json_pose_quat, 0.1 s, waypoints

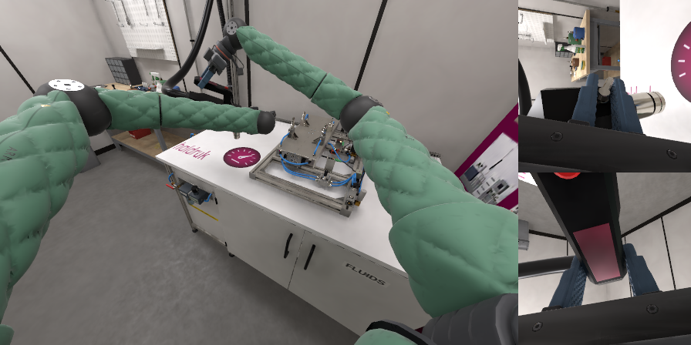R 927 16 453, 6 70 -71, -100 -1 -10, 41. L 951 -149 282, 94 20 -28, -28 0 -96, 16. Camera 154 -23 601, 76 -19 -63, -24 -97 0
{"right": {"position": [0.927, 0.016, 0.453], "rotation": [0.299, -0.671, 0.636, 0.238], "gripper": 0.041}, "left": {"position": [0.951, -0.149, 0.282], "rotation": [0.477, -0.607, 0.520, -0.364], "gripper": 0.016}}

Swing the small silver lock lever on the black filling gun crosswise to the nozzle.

{"right": {"position": [0.926, 0.015, 0.458], "rotation": [0.295, -0.675, 0.630, 0.246], "gripper": 0.031}, "left": {"position": [0.951, -0.149, 0.284], "rotation": [0.533, -0.562, 0.461, -0.433], "gripper": 0.007}}
